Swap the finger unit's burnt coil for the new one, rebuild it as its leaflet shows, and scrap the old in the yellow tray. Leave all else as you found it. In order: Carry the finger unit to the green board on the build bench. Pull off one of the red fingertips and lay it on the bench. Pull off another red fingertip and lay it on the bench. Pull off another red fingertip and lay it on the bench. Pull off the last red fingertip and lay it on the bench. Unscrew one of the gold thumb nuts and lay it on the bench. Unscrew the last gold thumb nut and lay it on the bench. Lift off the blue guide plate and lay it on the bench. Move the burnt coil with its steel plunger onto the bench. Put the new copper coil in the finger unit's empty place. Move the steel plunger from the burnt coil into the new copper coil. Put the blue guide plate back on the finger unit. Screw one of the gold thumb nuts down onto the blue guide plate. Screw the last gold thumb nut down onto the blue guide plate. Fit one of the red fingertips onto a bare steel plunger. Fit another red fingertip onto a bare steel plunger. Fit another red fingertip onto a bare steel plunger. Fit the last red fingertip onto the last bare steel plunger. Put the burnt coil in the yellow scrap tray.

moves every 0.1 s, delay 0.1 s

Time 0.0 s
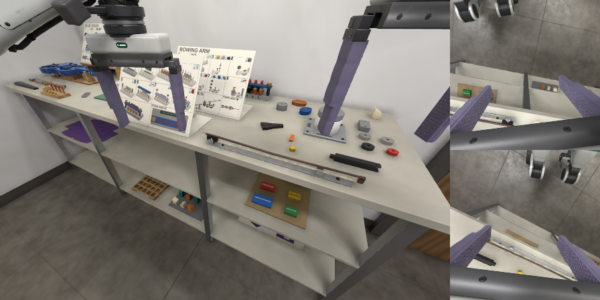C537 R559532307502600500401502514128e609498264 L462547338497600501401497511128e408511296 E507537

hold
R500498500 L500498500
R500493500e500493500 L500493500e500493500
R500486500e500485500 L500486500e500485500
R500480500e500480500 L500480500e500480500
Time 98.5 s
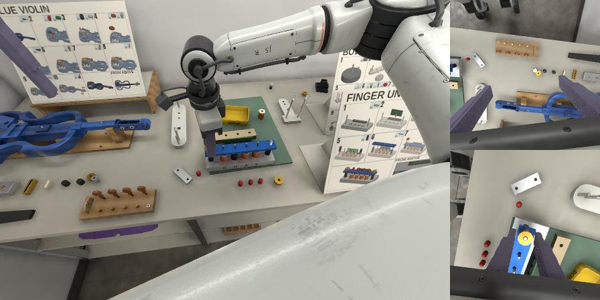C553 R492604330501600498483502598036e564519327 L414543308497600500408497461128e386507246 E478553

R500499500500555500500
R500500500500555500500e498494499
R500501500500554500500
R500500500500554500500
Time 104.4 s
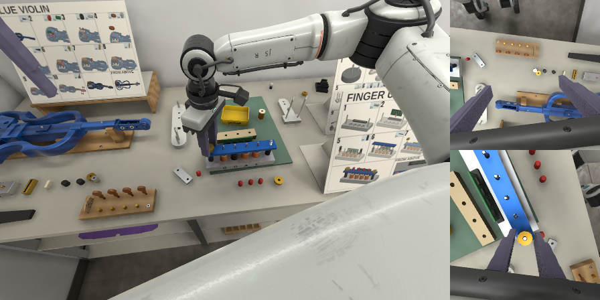C553 R490603333500600502456502410035e565523328 L414543308497600500408497461128e387507246 E478553

R500500500500543500500
R500500500500553500500
R500500500500555500500e499494499
R500500500500554500500
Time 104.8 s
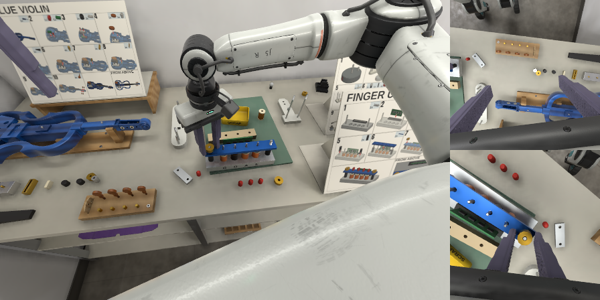C553 R491603333501600501411502455035e565523328 L414543308497600500408497461128e387506246 E478553

R500500500500554500500
R500500500500555500500
R500500500500555500500
R500500500500554500500e499493499
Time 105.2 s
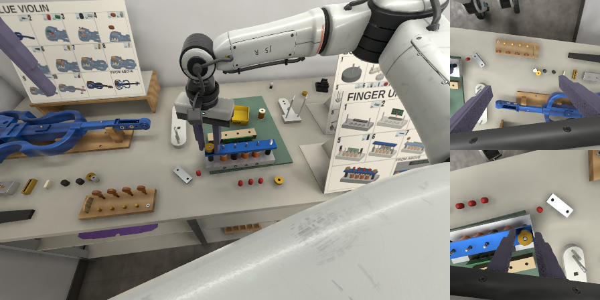C553 R493603332502600500406502535035e564521328 L414543308497600500408497461128e387506246 E478553

R500500500500554500500
R500499500500555500500
R500500500500555500500
R500500500500554500500
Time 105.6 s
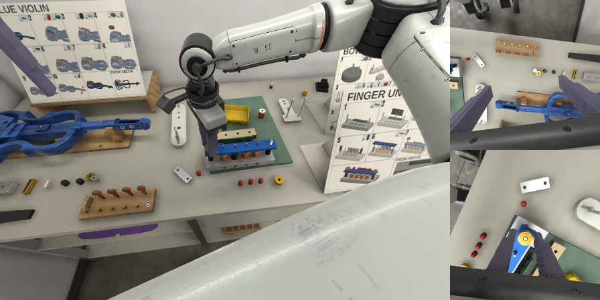C553 R493603330502600498463502593035e564519327 L414543308497600500408497461128e387506246 E478553

R500500500500554500500
R500500500500554500500e499493499
R500500500501555500500
R500500500501555500500
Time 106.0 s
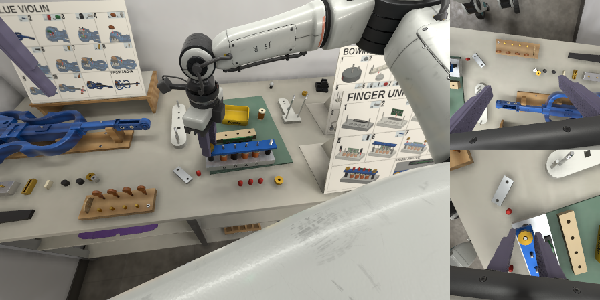C553 R491603329500600498543502590035e564517327 L414543308497600500408497461128e387506246 E478553

R500500500500554500500
R500500500500554500500
R500500500500554500500e498492498
R500500500500554500500
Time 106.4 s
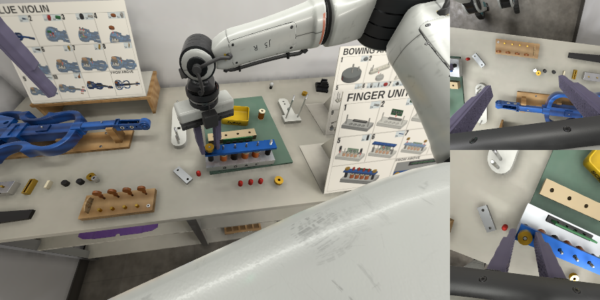C553 R490603329499600499596502529035e563515327 L414543308497600500408497461128e387506246 E478553

R500499500500555500500
R500500500500555500500
R500500500500554500500
R500500500500554500500
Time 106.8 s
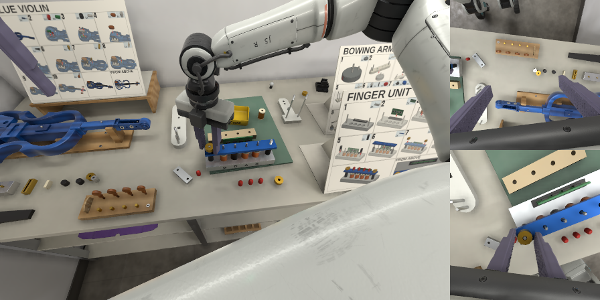C553 R489603330498600500586502449035e562512326 L414543308497600500408497461128e387506246 E478553

R500500500500551500500
R500500500500532500500
hold
hold
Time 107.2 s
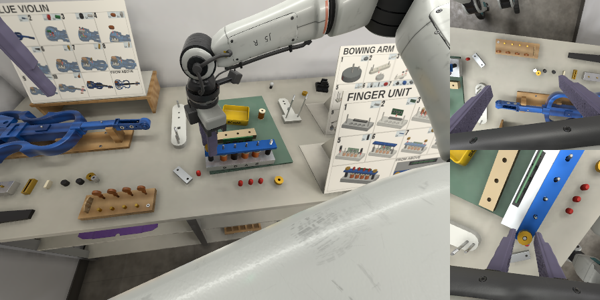C553 R489603332498600501543502410035e562510325 L414543308497600500408497461128e387506246 E478553

R500500500500500500488
hold
hold
hold
hold
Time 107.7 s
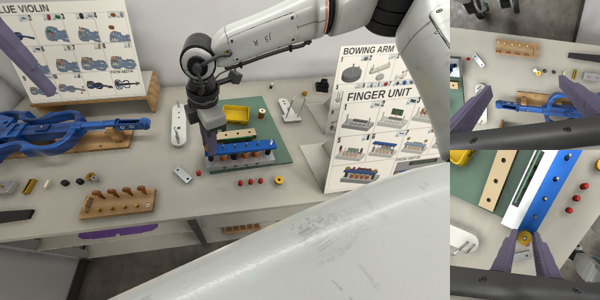C553 R489603332498600501543502410027e562510325 L414543308497600500408497461128e387506246 E478553

hold
R500500500500496500500
R500500500500477500495e499499500
R500500500500456500500
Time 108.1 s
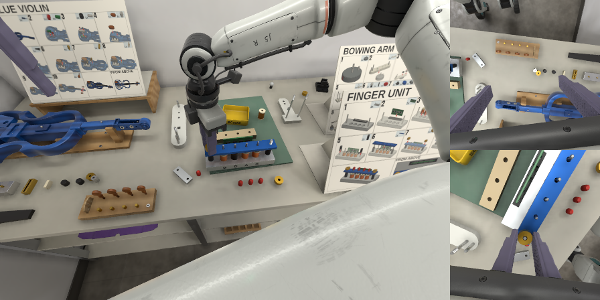C553 R489603332498600501549502413027e562510325 L414543308497600500408497461128e387506246 E478553

R500500500500447500500
R500500500500446500500
R500500500500446500500
R500500500500446500500
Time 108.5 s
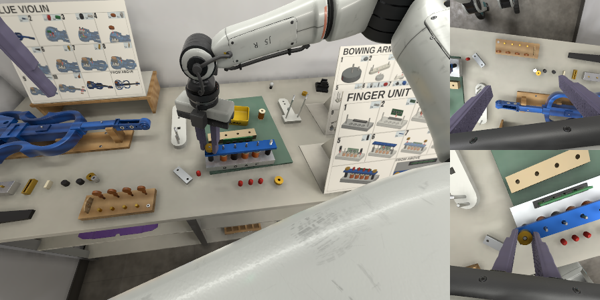C553 R489603330498600500596502474027e563513326 L414543308497600500408497461128e387506246 E478553

R500500500500445500500
R500500500500445500500e501504501
R500500500500446500500
R500500500500446500500
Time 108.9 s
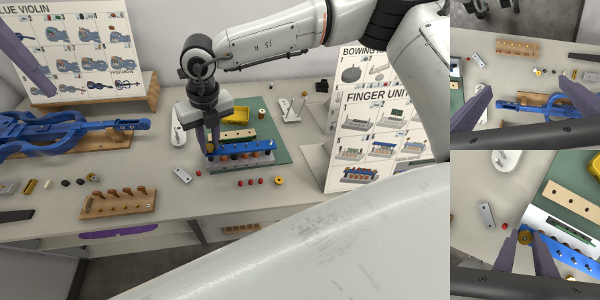C553 R490603329499600498585502553027e563516327 L414543308497600500408497461128e387507246 E478553

R500500500500445500500
R500500500500445500500e501502500
R500500500500446500500
R500500500500446500500
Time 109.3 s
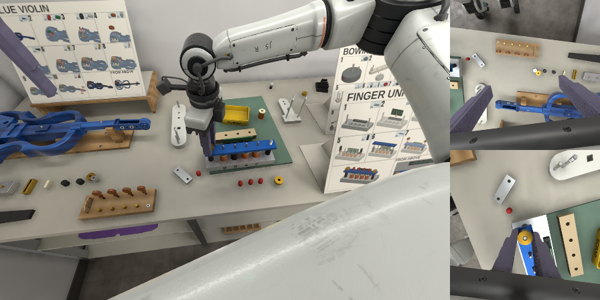C553 R492603329500600498518502598027e564517327 L414543308497600500408497461128e387506246 E478553

R500500500500445500500
R500500500500445500500
R500500500500445500500e500501500
R500500500500446500500
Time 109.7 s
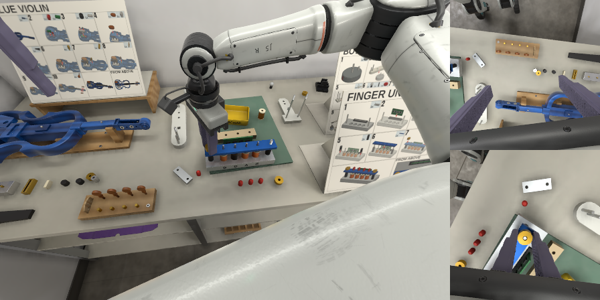C553 R493603331502600499439502580027e565520327 L414543308497600500408497461128e387506246 E478553

R500500499500446500500
R500500499500445500500
R500500499500445500500
R500500499500445500500
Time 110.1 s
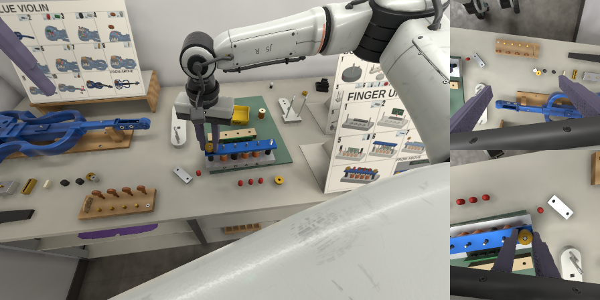C553 R492602332502600501400502509027e565521327 L414543308497600500408497461128e387506246 E478553

R500500499500446500500e500500500
R500500499500446500500
R500500499500445500500
R500500499500449500500
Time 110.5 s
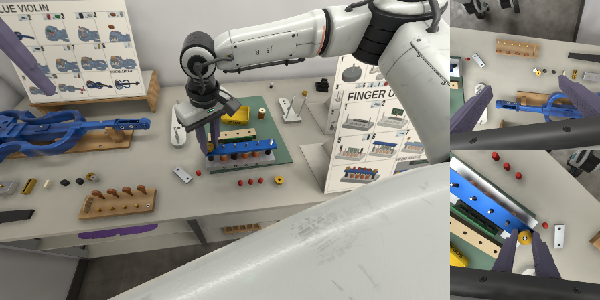C553 R491602333501600502426502433027e565522328 L414543308497600500408497461128e387506246 E478553

R500500499500468500500
hold
hold
hold
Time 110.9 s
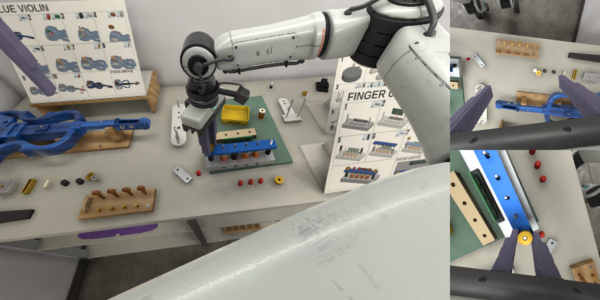C553 R490602333500600502457502410027e565523328 L414543308497600500408497461128e387506246 E478553

R500500500500500500515
R500500500500500499509
hold
hold
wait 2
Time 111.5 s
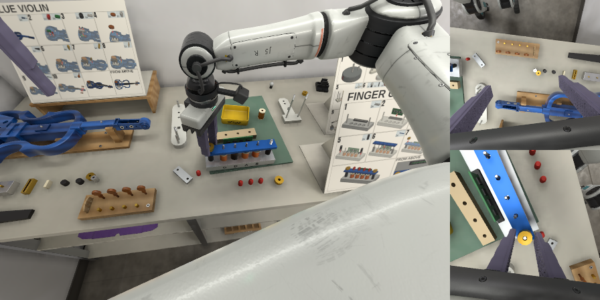C553 R490602333501600502457502410036e565523328 L414543308497600500408497461128e387506246 E478553

R500500500500512500500
R500500500500534501500e500497500
R500500500500549501500
R500500500500553500500
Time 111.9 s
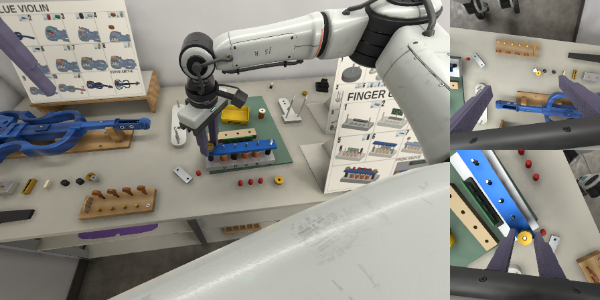C553 R491603333501600502437502422036e565523328 L414543308497600500408497461128e387506246 E478553

R500501500500554500500e500495499
R500500500500554500500
R500499500500554500500
R500499501500554500500
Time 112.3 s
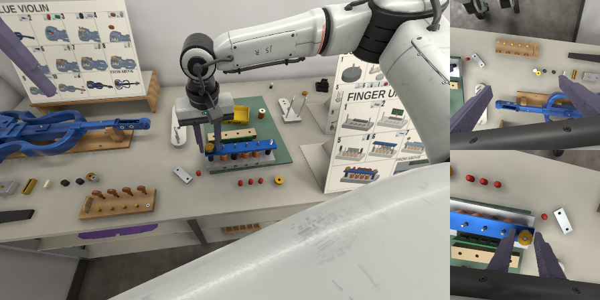C553 R492603332502600501400502493036e565521327 L414543308497600500408497461128e387506246 E478553

R500500500500554500500
R500500500500554501500e500494499
R500500500500553501500
R500500500500553500500
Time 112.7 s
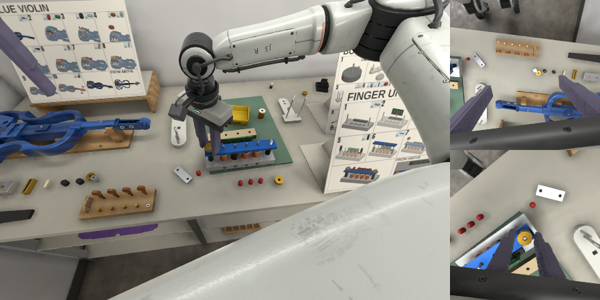C553 R493602331502600500427502568036e564519327 L414543308497600500408497461128e387506246 E478553

R500500500500554500500
R500500500500554500500
R500500500500554500500
R500500500500554500500e499493499
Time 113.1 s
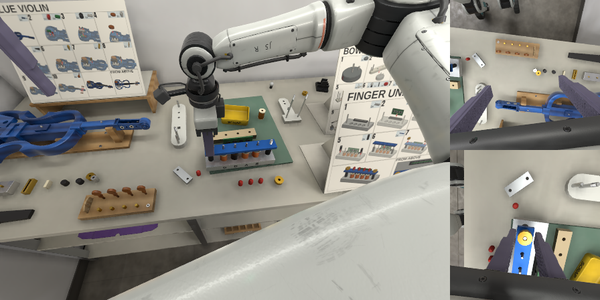C553 R492602329501600498499502600036e564518327 L414543308497600500408497461128e387506246 E478553

R500500500500554500500
R500500500500553500500
R500500500500553500500
R500500500500554500500
